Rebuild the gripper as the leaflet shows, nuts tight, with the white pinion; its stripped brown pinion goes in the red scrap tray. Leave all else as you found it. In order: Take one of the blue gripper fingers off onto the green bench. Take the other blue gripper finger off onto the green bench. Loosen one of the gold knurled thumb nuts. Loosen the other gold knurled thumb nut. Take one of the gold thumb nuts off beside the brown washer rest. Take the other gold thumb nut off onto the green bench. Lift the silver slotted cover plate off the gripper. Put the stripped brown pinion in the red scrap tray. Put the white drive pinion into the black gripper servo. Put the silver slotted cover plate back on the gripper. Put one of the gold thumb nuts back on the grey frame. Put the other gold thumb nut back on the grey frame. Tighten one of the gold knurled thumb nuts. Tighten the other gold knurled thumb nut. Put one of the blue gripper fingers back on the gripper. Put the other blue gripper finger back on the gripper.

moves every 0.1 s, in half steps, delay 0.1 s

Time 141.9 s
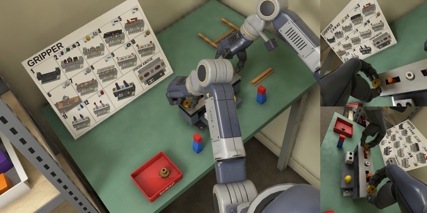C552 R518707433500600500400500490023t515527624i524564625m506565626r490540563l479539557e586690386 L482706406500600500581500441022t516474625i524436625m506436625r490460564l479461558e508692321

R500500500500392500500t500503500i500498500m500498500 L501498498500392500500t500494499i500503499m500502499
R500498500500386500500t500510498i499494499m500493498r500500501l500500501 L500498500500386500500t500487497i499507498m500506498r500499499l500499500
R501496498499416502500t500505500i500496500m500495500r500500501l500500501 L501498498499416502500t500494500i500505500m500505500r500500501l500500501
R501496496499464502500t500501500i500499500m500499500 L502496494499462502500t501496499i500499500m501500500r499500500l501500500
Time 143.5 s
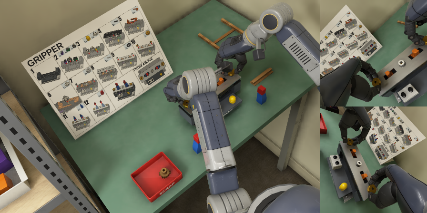C552 R518707433500600499408501540016t512531623i525561624m506564625r490540558l479540553e588696378 L482706406500600499542499409016t518469624i523437625m506439624r490459558l479460552e503694316

R500496500502538501500t508522492i498491497m499487495l500501499 L501496498502540501500t497480493i499511497m500507497l500499499
Rt509521493i498492498m499488495r500501499 Lt495482493i498512496m500506497r499499499
Rt510522493l500501499 Lt495483494i498511496r499499499
Rt510521493r500501499 Lt494483494r499498499
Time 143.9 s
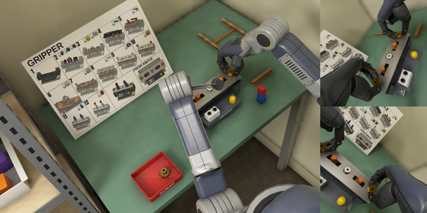C552 R518707433499600500430500572017t511531623i524561625m506564625r490541557l478541551e587697373 L482706406500600500504500400016t518469624i524436625m505439624r490458556l478458551e499693316

Rt510520493i498493497m499489495r499502499 L501498498t495481493i498512496
R501498498501512498500t510519494m499490496 L501498498502512501500t495476491i498514495m500509496
R501498498501556498500t510519494 L501498498500554500500t496474490i498515495m500510496
R501498498500586500500t511522492i498492497m499488495 L501498498500586500500t496472488i498516494m500511495
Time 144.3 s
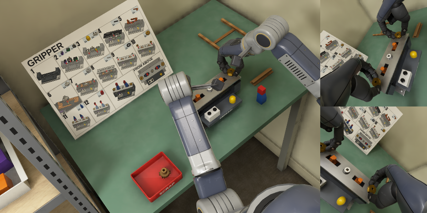C552 R518707433500600500433500574017t512530624i524561625m506564625r490543556l478542551e587697373 L482706406500600500501500400017t518469624i523436625m505439624r490457556l478458551e499693315

R501498498502560501500t511524491i498490496m499486494 L501498498501560498500
Rt509525490i498490496
Rt504527489i498490497m500482492 L503496497500504500500t494473489i498517494
Rt498523490i498489497m500481491
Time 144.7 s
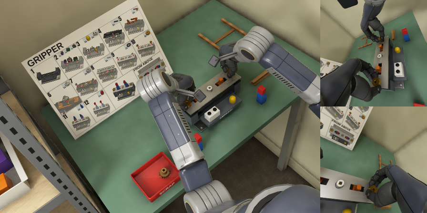C552 R517707433500600501467499595011t522536622i523559624m505565625r490543556l478542551e583697372 L482706406501600500461500408016t519469624i524436625m505439624r490457556l478458551e493689319

R508496501i498489496 Lt493474489
Rt496521491i499490496 Lt492475490i498516495m501509496
Rt495518493i499493497m500486494 Lt491477491i498515495
Rt495515494i499495498m500488495 L503498499499532502500t491478491m500508496
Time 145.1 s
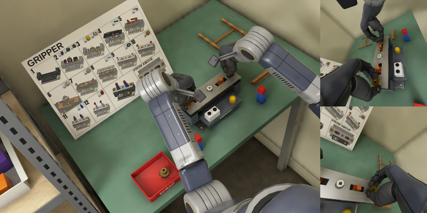C552 R517707433500600501467499595010t522536623i523558624m506564625r490543556l478542551e582697372 L482706406501600500461500408016t518469624i524436625m505439624r490457556l478458551e493689319

Rt494513495i499497498m500489495 L503498499499580502500t491479492i497514495
Rt493511496i499496499 L503498497500578500500t491480492i497513496m500508497
Rt492510496i499497499m499486494 L506498494501538498500t501484495i497515495m500506498
Rt493514495i499496499 Lt511485496i498514496m500506498
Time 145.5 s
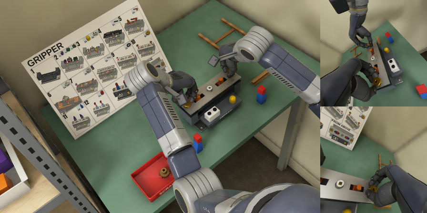C552 R517707433500600501468499595012t521534623i523559624m506564625r490543556l478542551e583697372 L481706407500600501428500431008t505462621i524435625m506442623r490457556l478458551e488682325

Rt493516494m499486494 L506498489t512489497m500504498
Rt495517494i499495498 Lt511491498i498512497
Rt497508497i500497499m500493497 L507500490t510495499i498511497m500501499r500500501l500500501
R510496501t500499500i500501500m501500500 Lt509505502i499504498m500495501r500502504l501501504
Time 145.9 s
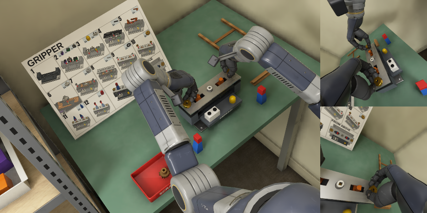C552 R517707433500600501468499595012t521534623i523559624m505564625r490543556l478542551e583697372 L481706407500600502425501433004t507459620i524435626m506444623r490457556l478458551e487681325

Rt500498500i500502500m500502500 L507500490t508515503i499497499m500488502r500502508l501502507
Rt499497500i500503500m500503500 L507498490t508517503i500495499m501487502r500502508l500502504
R508496501t499496500i500504500m500503500 L507500492t509517503i500495500m501489502
Rt497494501i500506500m500504500r500498502l500499502 Lm500496501r500501503l500500502
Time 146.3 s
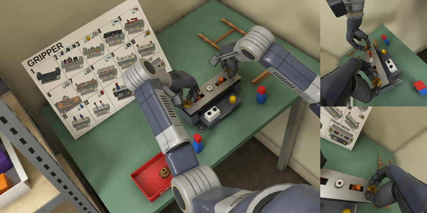C552 R518706433500600501468499595019t521531623i524563625m506568625r490543556l478542551e583697372 L482706406500600501425501434026t514473623i524431625m506432625r490459564l478460557e487681325

R502492501498500499500t496494501i499507500r500499504l500499503 L502484501t501503500i500499500l501500502
R501480498t495495501i500507501m500501500r501497505l501498506 L501458498t499499500
R504466495i500503501r500499506l501499504 L501452490499490497500l501500501
R511460493t498498500m501500500r500500504l500500502 L502468480499474491500t499500500i500499500m500498499l500500501
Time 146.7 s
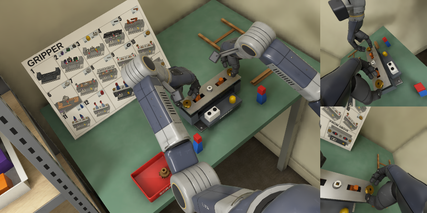C552 R518703433500600500468500595031t517525624i523571625m506570625r490540560l478540555e582696373 L482700406500600500426501433034t516478624i524429625m506429626r490460566l478461558e487680326

R521468488496494505500t499497500i501500500m500502500r500500504l500500502 L504486468498454485500m500498500
R533486483491486516500t499499500i501500500m500501500r500500502 L504498459498436479500t500501500
R546500479486480523500t499497500i500502500m500503500r500500502 L506504454497426476500t500502500i500498500m500499500
R558504476485476527500t499499500i500501500m500501500l500500501 L507504452497422476500t500501500
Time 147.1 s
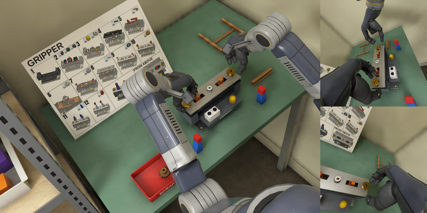C552 R523698430492600495461501592033t516523624i524571625m506571625r490540565l478540558e583697373 L483698399514599502458507409035t515478624i524428625m506427625r490460566l478461559e491688319

R560506475485476527500t500496500i499503500m500503500r500500501 L507504450498422474500t500502500i500498500m500498500
R558508476486478525500t500499500i500501500m500501500 L507506450498422474500
R550508480486478523500t500496500i500504500m500503500l501500501 L506506454496424474500t500503500i500498500m500497500
R541510484486478523500 L506506462496424474500t500501500i500499500m500499500
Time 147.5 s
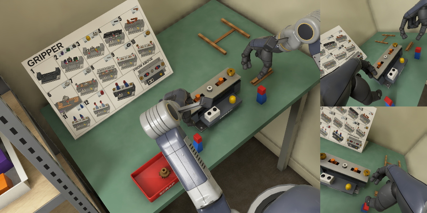C552 R535700424475595482445501584038t515520624i524573626m506574625r490540566l478540558e593702364 L485699388528595513519508402039t515480624i524426625m506426625r490460566l478461559e503699305

R531520487490486518500m500502500l501499501 L504510468498436479500t500502500i500498500m500498500
R524534489495494509500 L506518468498456485500
R514540490 L506532475499476491500
R504536493 L505550485
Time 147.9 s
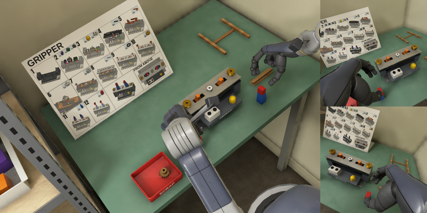C552 R541705422467590474438500578044t515517624i524576626m506576625r490540566l479539560e598704358 L486702382534591525558501419043t515482624i524424625m506424625r490460566l478461559e512704294

R501524498 L501544492
L499520497
hold
L503498499
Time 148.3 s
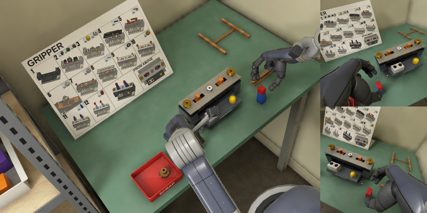C552 R542710421467590474438500578044t515517624i524576626m506576625r490540566l479539560e599705354 L486709380534590526560500420043t515482624i524424625m506424625r490460566l478461559e516705288

hold
hold
R501518498t500504500i500495500m500496500 L501520498t500496500i500504500m500505500
R501540498t500507499i499496499m500497499l500500499 L503542499t501493500i499503500m500503500l501500500
R501556498500502500500t500503500i500497500m500497500l500501500 L503556499t500497500i500503500m500503500
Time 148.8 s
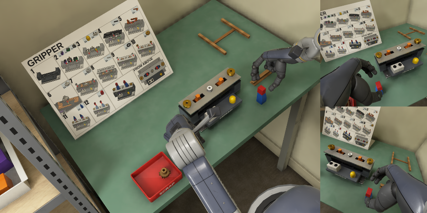C552 R542711421467591474438500578042t515518624i524576626m506575625r490540566l479539560e600705353 L486711380534590525559500420042t515482624i524425625m506424625r490460566l478461559e516705287

R503564499t500507499i500496499m500496499r500500499l500500499 L501562498499498502500t500494499i500503500m500503499
R502556501t501516497i499492499m500492498r500500497l500500498 L501554498t501485497i499508499m500509498r500500497l500500498
R502540501t500502500i500498500m500498500r499500500l500499500 L503540499500500500500t500497500i500502500m500502500r500499500l500501500
R501528498t500494501i500503501m500502501r500500501l500500501 L501528498t500505501i500498500m500498501r500500501
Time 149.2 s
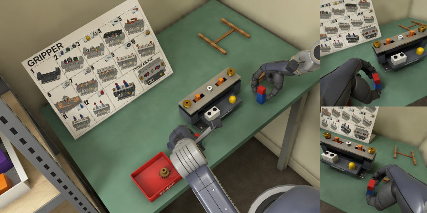C552 R542724421467590474438500579027t515527623i523569625m506569624r490540565l479539558e602705348 L486724380533591525560500420028t515473623i524430625m506430624r490460565l479461559e519705282

R501518498t499496502i501499501m500499502 L499520497t499503502i501502501m500501501
R501510498t500501501i500496500m500496501 L501512498m500504501l500500501
L501506498t500496500m500505500
R501500498t500505500i500495500m500494500 Lt500495500i500506500m500505500
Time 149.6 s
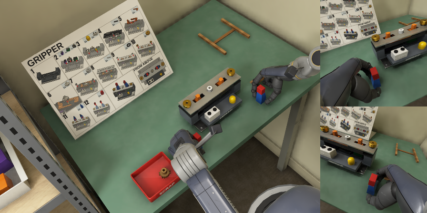C552 R542729422467591474438500579026t515526624i524568625m506568626r490540566l478539559e603705346 L486729380534591525560500420025t515473625i524432626m506432625r490460566l478461559e520705280

Rt500504500i500496500m500494500 Lt500495500i500506500m500506500
Rt500504500i500496500m500494500 Li500507500
Rt500504499m500497499 Lt500495499i499504499m500502499r500500499
Rt501516495i499494498m500493496r500500498l501500498 Lt502483494i498508497m500506496r500500497l501499498
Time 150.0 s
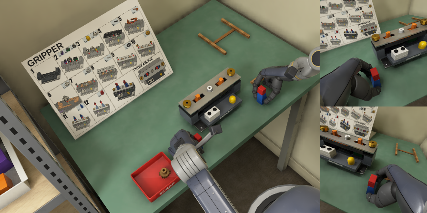C552 R542729422466591474438500579019t515529625i524563626m506563626r490540566l478539559e603705346 L486729380534591525560500420019t515471625i524437626m506437626r490460566l478461560e520705280

Rt502526490i498489496m499489494r500500497 Lt503473489i497512495m499511494
Rt503528488i498487495m499487493l501500497 Lt503471488i498514494m499512494r500500497l501499497
Rt503528489i498486495m499486493r500500497 Li498516494m499514494r500500497
Rt503527490r500500497l501500498 Lr500500497l501500498
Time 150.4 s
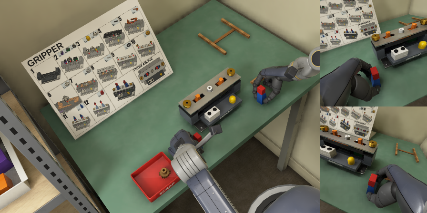C552 R542729422467591474438500579016t515531624i523563625m506562625r490540563l479539557e603705346 L486729380534591525560500420016t515468624i524437626m506437625r490460564l479460557e520705280

R501496498m499486494l500500498 L501496498r500500497l500500498
R501488498r500500497l500500498 L501488498r500500497l500500498
R500478500 L501478498
R500474500r500501497l500501498 L501474498r500499497l500499498
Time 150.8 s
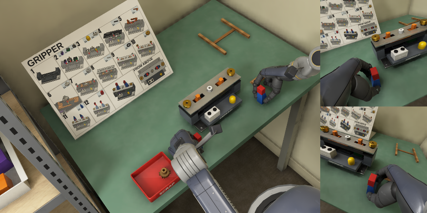C552 R542728421467591474438500579016t515531624i523563625m506562625r490540560l479539555e603705347 L486728380534591525560500420016t515468624i524438625m506437625r490460560l479460555e520705281

R501476498 L501476498
R501484498
Rr500501498l500501498 L501494498r500499499l500499498
L501498498
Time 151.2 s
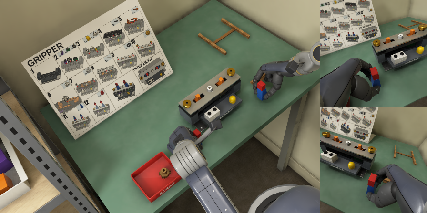C552 R542724422466591474439500579016t515531624i523563625m506562625r490541558l479540553e602705348 L486724380534591525560500420016t515468624i524438625m506437625r490459558l478459553e519705282

hold
Rt502527489r499502499l500501499 Lr500499499
hold
hold
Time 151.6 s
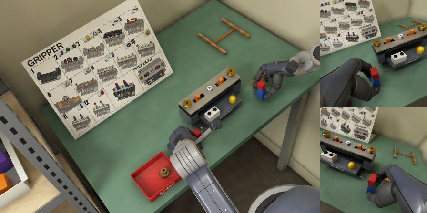C552 R542724422467591474438500579016t515531624i523563625m506562625r490542556l478542551e602705348 L486724380534591525560500420016t515468624i524438625m506437625r490458556l478458551e519705282

R502498501 L500498500
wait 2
R501500498
hold
R501484498 L501484498
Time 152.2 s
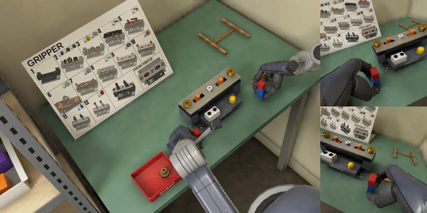C552 R542724422467591474438500579016t515531624i523563625m506562625r490543556l478542550e602705348 L486723380534591525560500420016t515468624i524438625m506437625r490458556l478458551e519705282

R501456498 L501458498
R499430497 L502430501
R494410498 L503410505
R474410502500500500500 L505410523
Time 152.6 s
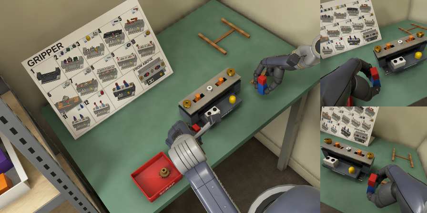C552 R542715422466591474439500579016t515531624i523563625m505562625r490543556l478542550e600705352 L486715381534591526560500420016t515468624i524438625m506437625r490458556l478458551e517705285

R445428508499500502500 L508426553500500500500
R421454513501502504500 L511454579500498500500
R407480515501502504500 L512480594502498501500
R408494513 L513494592
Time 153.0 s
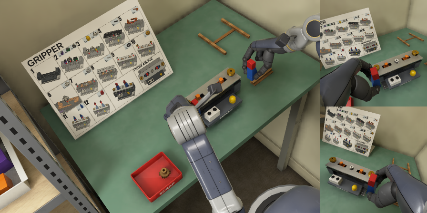C552 R530699424465590475439499579016t515531624i523563625m505562625r490543556l478542550e594702364 L488699392533591526561500420016t515468624i524438625m506437625r490458556l478458551e509702301

R417498510501500504500 L513498579
R439504506 L509504559504498501500
R465514504501502503500 L506514535
R484516499 L504514514
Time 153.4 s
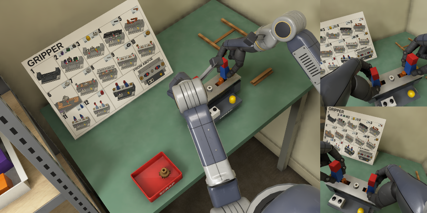C552 R512699427463589474439498579016t515531624i523563625m505562625r490543556l478542550e587699370 L490699410533591527561501421016t515468624i524438625m506437625r490458556l478458551e506697312

L501506503
hold
hold
hold
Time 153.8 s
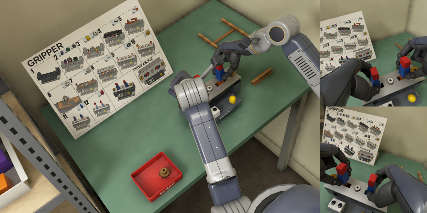C552 R510701427462589475440497580016t515531624i523563625m505562625r490543556l478542550e587699369 L490701412533590528561502421016t515468624i524438625m506437625r490458556l478458551e507697312

R502504501500496500500 L501504498
R503510499502492501500 L499510497499500502500
R501514498 L499516497
R501516498 L501518498
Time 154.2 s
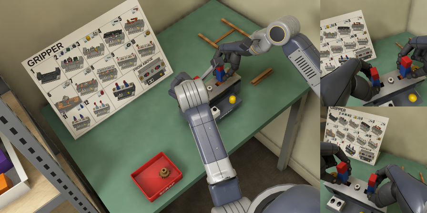C552 R510703427463589474437497578016t515531624i523563625m505562625r490543556l478542550e588699369 L490703412532591527561502421016t515468624i524438625m506437625r490458556l478458551e507697312

R501516498 L501518498
R501514496 L501514498
R501508496 L501508496t504473489r499499499
R501506496499500497500
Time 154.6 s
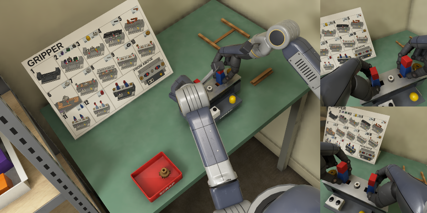C552 R510706427463589475437496578016t515532624i523563625m505562625r490543556l478542550e589700368 L490706412532591528561503421016t515468624i524437625m506437625r490458556l478458551e507698310

R501502498 L501502498
R501498498 L501500498
R501494496 L501496498
R501492496 L501492498
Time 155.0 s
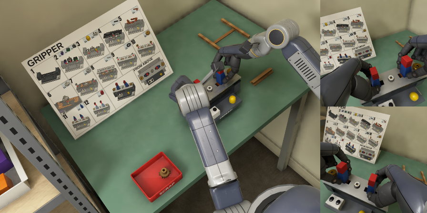C552 R510706427464589474437497578016t515532624i523563625m505562625r490543556l478542550e588700368 L490706412532591527561502421016t515468624i524438625m506437625r489457556l478458551e507698310

R501492498
hold
hold
R501496496t501514496i499492498m500493497 L503496499t502486496i498508498m500507498
R501500496t501500500i500499500m500499500 L501500498t500501500i500501500m500501500
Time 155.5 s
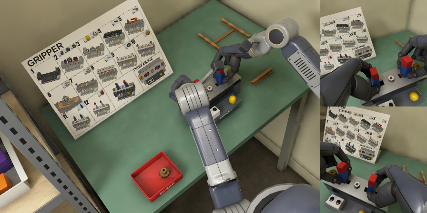C552 R510706427464590474437498578016t515531624i523563625m505562625r490543556l478542550e588700368 L490706412532591527561502421016t515468624i524438625m506437625r489457556l478458551e507698310

Rt500498500i500501500m500501500 Lt500502500i500499500m500499500
Rt500498500i500503500m500503500 L501500496t500502500i500497500m500497500
R501498498t500497500i500504500m500504500 Lt500502500i500496500m500496500
Rt500493500i500508500m500508500r500499502l500499501 Lt500507500i500492500m500492500r500501502l500501501
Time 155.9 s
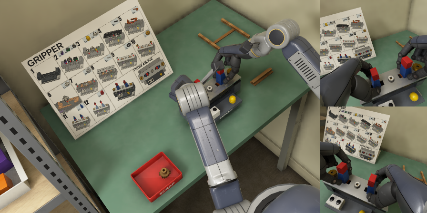C552 R510706427464589474437497578021t515529624i524565626m505565626r490543556l478542550e588700368 L490706412532591527561502421021t515472624i524436626m506436626r489457556l478458551e507698310

Rt500489500i500511500m500511500r501497503l501498505 Lt500511500i500489500m500490500r501503503l501503503
R501496498t500497500i500502500m501502500r500499505l500498504 L501494498t500503500i500498500m500498500r500502506l500501504
R503472499t500492500i500506500m501507500r500499503l501498506 L499472497t500507500i499494500m500494500r500501504l501501503
R506444502t500497500i500502500m501502500r499501505 L495446494t500502500i499498500m500498500r500500503l500499504
